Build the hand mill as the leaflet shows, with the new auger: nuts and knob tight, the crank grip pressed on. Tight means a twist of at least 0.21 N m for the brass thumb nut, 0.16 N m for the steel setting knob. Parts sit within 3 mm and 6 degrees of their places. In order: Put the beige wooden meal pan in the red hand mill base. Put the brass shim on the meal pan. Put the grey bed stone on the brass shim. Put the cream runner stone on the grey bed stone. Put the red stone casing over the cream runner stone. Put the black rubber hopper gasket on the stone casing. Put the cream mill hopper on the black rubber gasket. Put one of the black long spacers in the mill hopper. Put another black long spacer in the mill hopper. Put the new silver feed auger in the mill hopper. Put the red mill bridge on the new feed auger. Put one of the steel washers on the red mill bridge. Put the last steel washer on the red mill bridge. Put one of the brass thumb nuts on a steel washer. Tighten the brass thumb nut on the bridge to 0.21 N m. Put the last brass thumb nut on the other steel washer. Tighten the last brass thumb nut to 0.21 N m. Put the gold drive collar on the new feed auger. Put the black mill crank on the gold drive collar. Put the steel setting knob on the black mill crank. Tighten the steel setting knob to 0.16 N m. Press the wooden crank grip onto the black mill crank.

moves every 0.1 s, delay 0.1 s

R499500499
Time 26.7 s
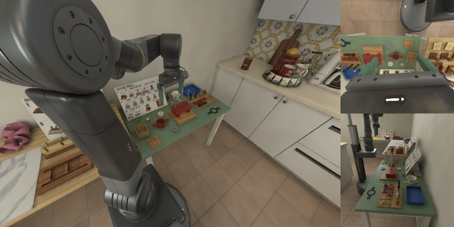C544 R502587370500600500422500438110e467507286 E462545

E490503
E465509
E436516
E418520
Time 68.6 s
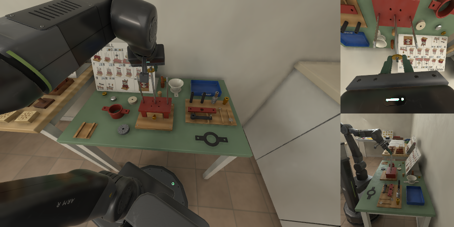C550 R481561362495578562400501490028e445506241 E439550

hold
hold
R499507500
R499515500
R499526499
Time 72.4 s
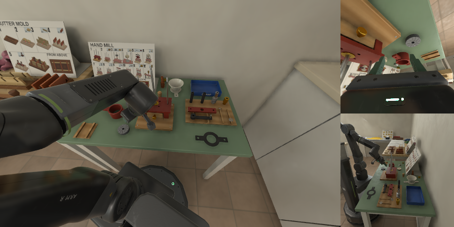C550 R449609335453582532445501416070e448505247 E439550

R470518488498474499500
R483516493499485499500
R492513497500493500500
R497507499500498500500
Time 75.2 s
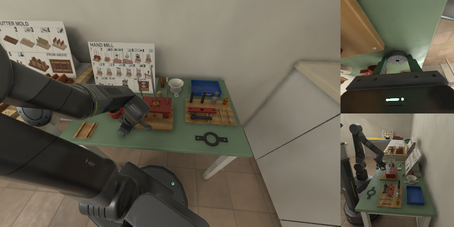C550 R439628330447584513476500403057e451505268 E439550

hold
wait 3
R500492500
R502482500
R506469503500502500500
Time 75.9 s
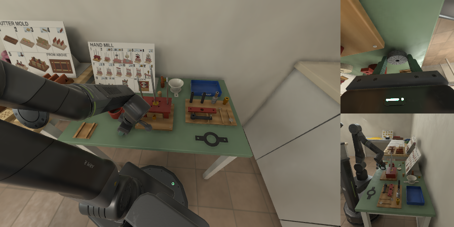C550 R440624330447584513475500403057e451505263 E439550

R512457508500504500500
R517451513500509500500
R520449516500514500500
R520447517500518500500
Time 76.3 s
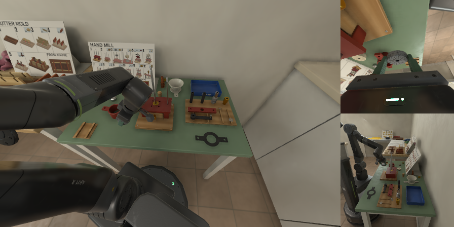C550 R447604336450584520463500407057e448505249 E439550

R518445517500520500500
R517443517500521500500
R518443517501521500500
R520445516501523500500
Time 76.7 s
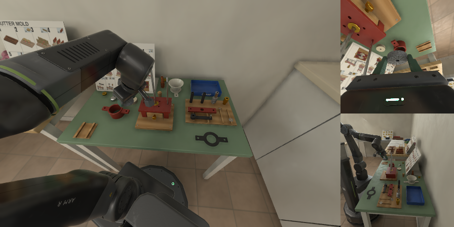C550 R455579343459584535436500423057e445507238 E439550

R523447515500525500500
R527449518500527500500
R531454521500529500500
R535464524501529500500
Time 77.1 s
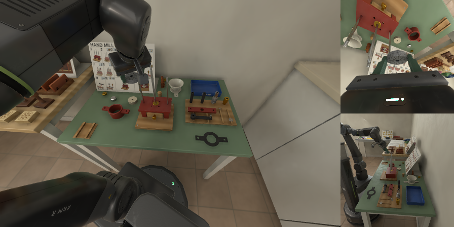C550 R467557351476584548411500455057e445507237 E439550

R536474525501528500500
R529488521501523500500
R520499515501516500500
R510506508500508500500
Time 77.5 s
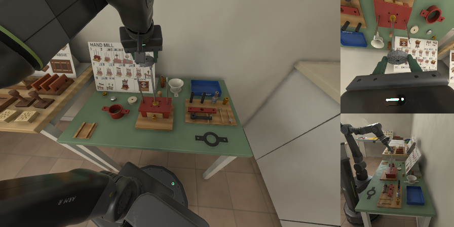C550 R480551360493584554401500488057e446506243 E439550

R502509503
R499506500
hold
hold
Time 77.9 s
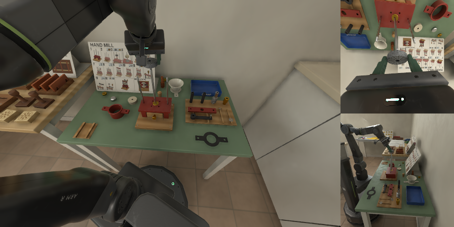C550 R481553360494584554401500490057e446506244 E439550

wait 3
R499501500
R499503500
R499504499
R499505499
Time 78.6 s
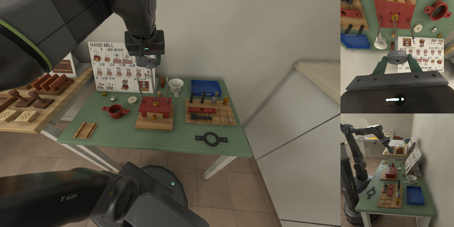C550 R481554360494584554401500490057e446506244 E439550

R499505500
R499505500
R500505500
R500505500
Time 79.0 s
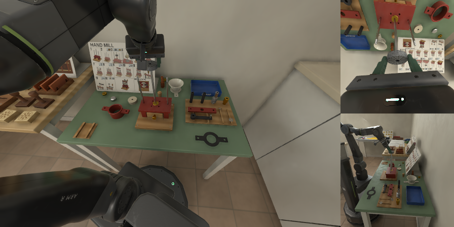C550 R481557360494584554401500490057e446506244 E439550

R499505500
R499505500
R499504500
R499504500
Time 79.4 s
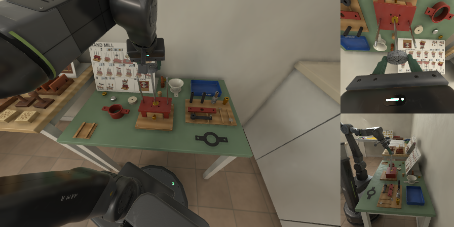C550 R481559361495584554401500490057e446506244 E439550

hold
hold
hold
R499507500
R499516499
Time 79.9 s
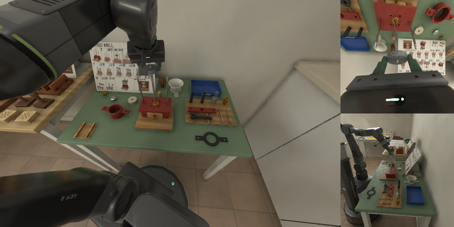C550 R481560361495584554401500490057e446506244 E439550

R499527499
R499535500
R499539500
R498539499
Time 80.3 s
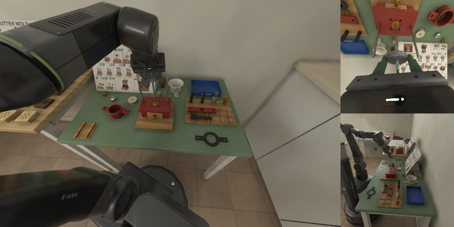C550 R481573361494584554401500490057e447505246 E439550

R498539499
R499539499
R499539499
R499538499
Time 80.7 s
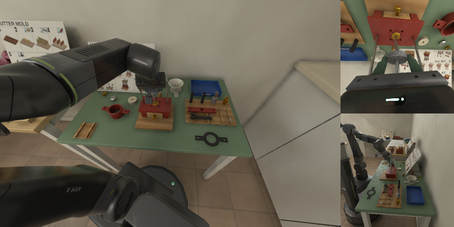C550 R481591360494584554401500490057e448505252 E439550

R499534499
R499529499
R499520499
R499512500
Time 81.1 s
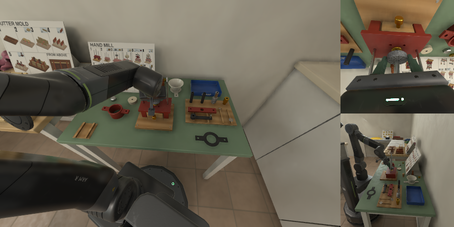C550 R481605360495584554401500490057e450504258 E439550

R499505500
hold
R499499499
hold
hold
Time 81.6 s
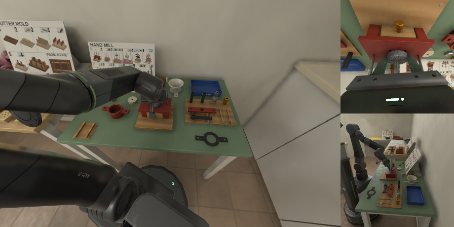C550 R481607360495584554401500490057e450504260 E439550

R499499500500500500514
R499499500500500500509
hold
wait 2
R500500499
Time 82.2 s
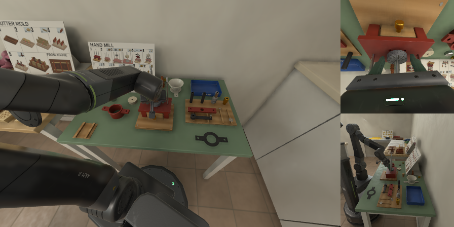C550 R481607360495584554401500490066e450505260 E439550

hold
hold
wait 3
R500492495
R499483489500499500505
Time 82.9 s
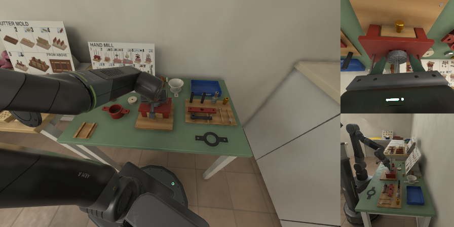C550 R481607360494584554401500490066e450504258 E439550

R491472482500493500500
R480464477500484500500
R466461474500473500500
R455461475500465500500
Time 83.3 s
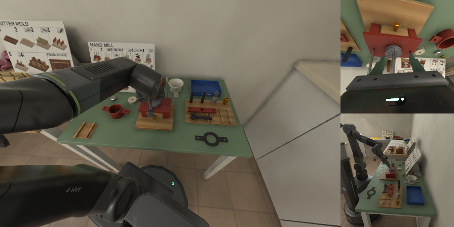C550 R475594352486584553404500473066e445506243 E439550

R447463481500460500500
R444466490500458500500
R444470506499457500500
R447475519499457501500
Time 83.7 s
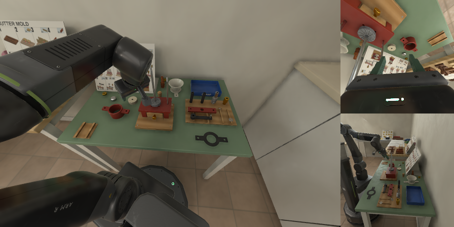C550 R453578346460584536435501424071e447506241 E439550

R452486531499458501500
R460498538500460501500
R472512543500462501500
R485524544500464501500
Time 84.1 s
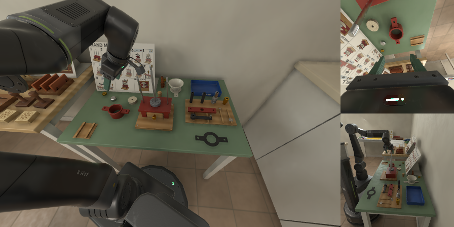C550 R434574359447584505491501400071e450505270 E439550

R498537541500466501500
R508546537500469501500
R513552532500474500500
R514555527500479500500
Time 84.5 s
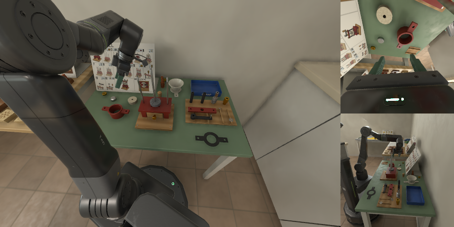C550 R435591377450584478539500408071e450514304 E439550

R512552519501484500500
R510545513501490500500
R505532506501495500500
R501520502
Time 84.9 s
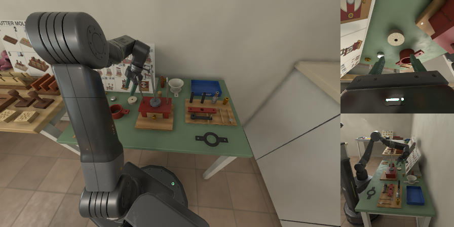C550 R439612385455584468558500419071e451524320 E439550

R499508500
hold
R500500499
hold
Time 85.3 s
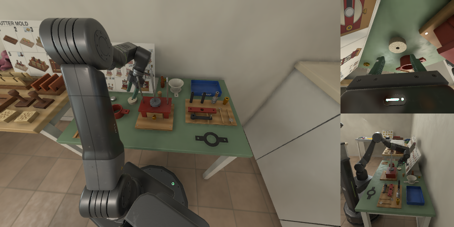C550 R439616385456584469559501419071e450524321 E439550

hold
hold
R500506498
R500515497
R501521497
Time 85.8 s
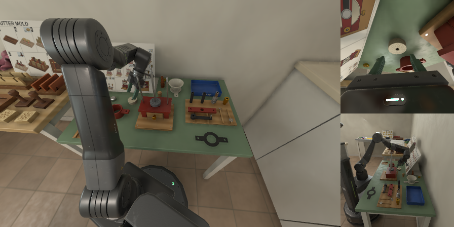C550 R439619385456584469558500419071e450525322 E439550

R501521497
R500518498
R500513499
R500507499
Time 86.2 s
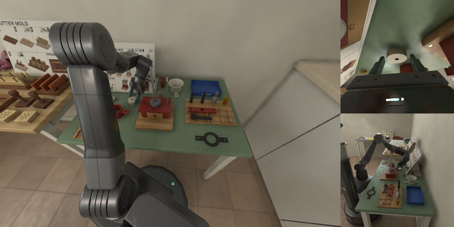C550 R440627384456584469558500419071e451527325 E439550

hold
hold
R500499500500500500460
R500499500500500500460
R500499499500500500460
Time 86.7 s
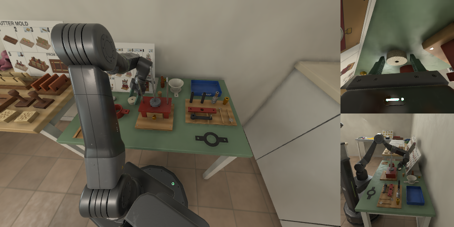C550 R440628384456584468558500419071e451527326 E439550

hold
R500499499500500500460
R500499499500500500490
R500499499500500500490
R500499499500500500490
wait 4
R500492500
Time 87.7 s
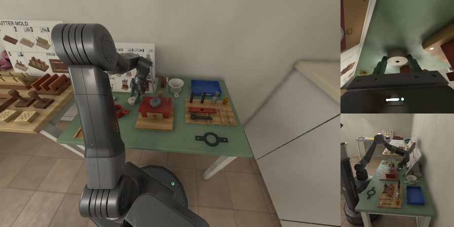C550 R440628384456584468558500419057e451527325 E439550

R502482500500503500500
R510467500500513500500
R519456500500523500500
R525448500500531500500
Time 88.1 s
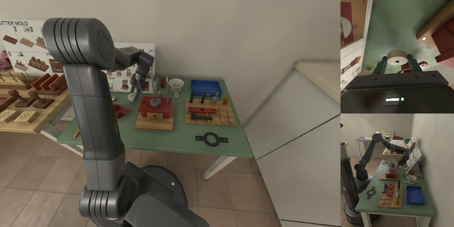C550 R444615384451584477542500409057e454522317 E439550

R526446501500537500500
R526444501500539500500
R525442501500539500500
R523440500500538500500
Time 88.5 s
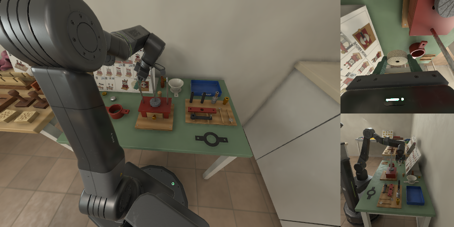C550 R455591385446584508486500401057e457512297 E439550

R520439498500538500500
R518440492500539500500
R518442484500540500500
R521450474500540500500
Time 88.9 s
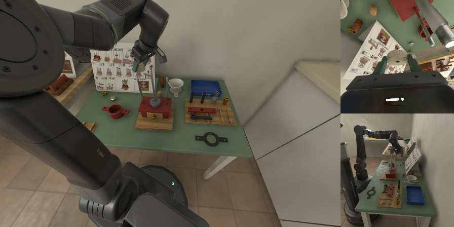C550 R464565382460584537433500426057e453506274 E439550

R525459467500539500500
R528469462500537500500
R527479461500534500500
R522490468500526500500
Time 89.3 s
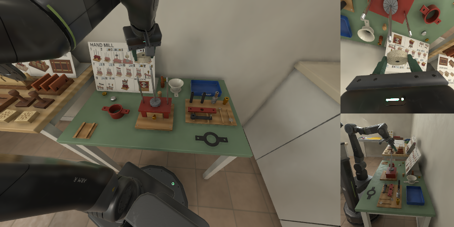C550 R476551367485584553404500473057e448505250 E439550

R516499477500518499500
R509506489499509499500
R503509496499503500500
hold
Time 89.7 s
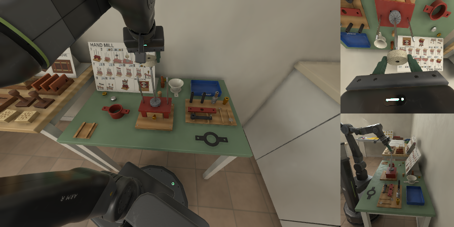C550 R481552360495584554401500490057e446506244 E439550

R499502500
hold
hold
R499499499
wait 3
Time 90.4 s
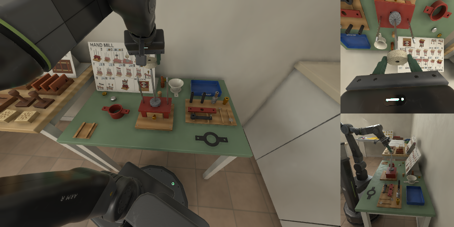C550 R481553360495584554401500490057e446506244 E439550

hold
R500501500
R500502500
R500504500
R499505499
R499505500
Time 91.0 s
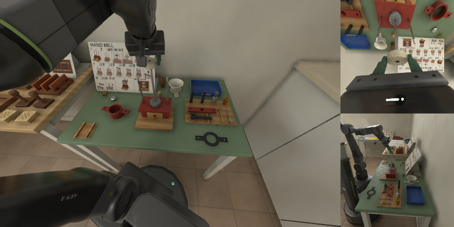C550 R481555360494584554401500490057e446506244 E439550

R499504500
R499504500
R499504500
R499505500
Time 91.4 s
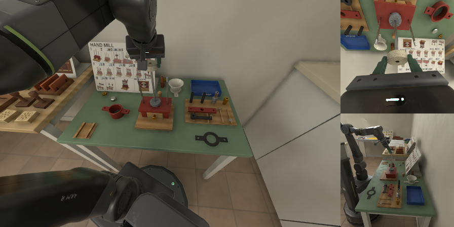C550 R481557361495584554401500490057e446506244 E439550

R500505500
R500505499
R499504499
R499501499
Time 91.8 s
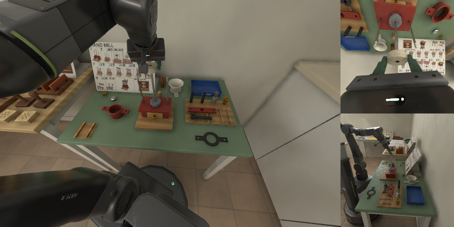C550 R481559361494584554401500490057e446506244 E439550

hold
hold
R499509500
R499521500
R499532500
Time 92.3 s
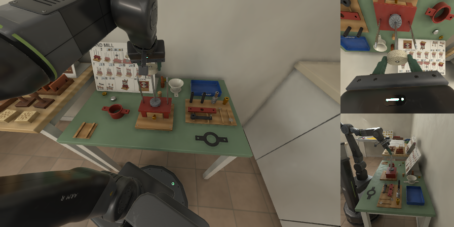C550 R481562361494584554401500490057e446506244 E439550

R499539499
R498542499
R499542500
R499542500
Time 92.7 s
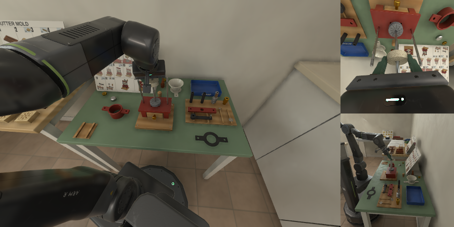C550 R481580361495584554400500490057e447505248 E439550

R500540500
R500537500
R500532500
R499523500
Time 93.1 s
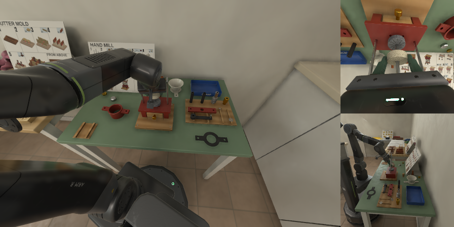C550 R481597361494584554401500490057e449505255 E439550

R499514500
R499506500
hold
hold
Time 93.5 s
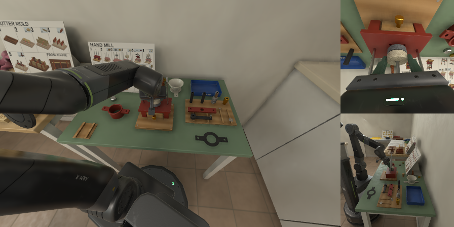C550 R481603361495584554401500490057e450505257 E439550

hold
hold
R499499500501500500514
R499499500501500500509
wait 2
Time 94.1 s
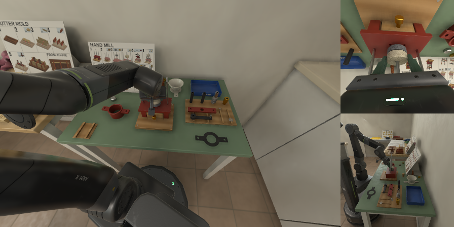C550 R481602361495584554401500490063e450505257 E439550

hold
hold
R500500499
hold
hold
